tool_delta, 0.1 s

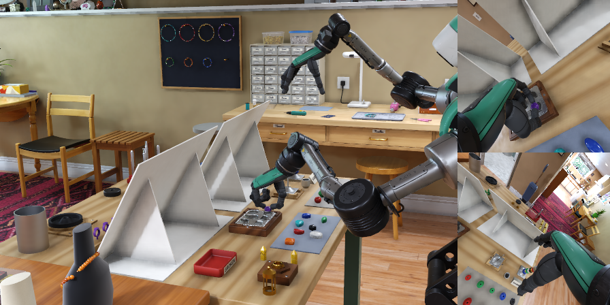R 222 257 1778, 0 100 0, -94 0 34, 96, tips 15 -12 123, 21 106 124, 4 106 125, -13 107 122, -28 104 102. L 92 548 1515, 0 100 -1, 92 0 -39, 5, tips 17 -32 107, 19 -60 109, 6 -45 63, -10 -42 56, -22 -42 51. Base. Camera 583, -1 24 97, 100 3 0

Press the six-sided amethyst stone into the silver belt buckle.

R500500500t500500500 L501499503500500495495t500492496i501509496m500500500r500500500l500500500 B500500500
